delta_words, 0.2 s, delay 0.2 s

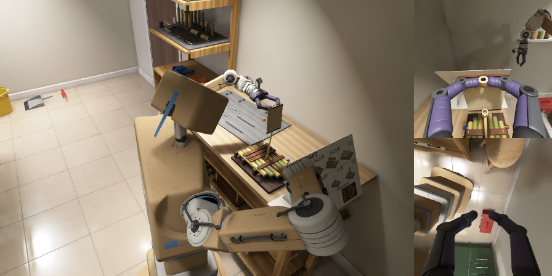R 281 818 515, -2 100 -7, 62 -5 -78, 20, tips 0 -18 146, 0 18 147. L 307 644 1080, 53 7 -84, -85 0 -53, 10, tips 0 14 129, 0 -12 129. Base. Camera 1010, 0 60 80, 100 -1 0

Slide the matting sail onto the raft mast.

R near 1i500500500 L right 10 down 26 near 16 tipaway 7 tipleft 4 close 10t500489494i500518488
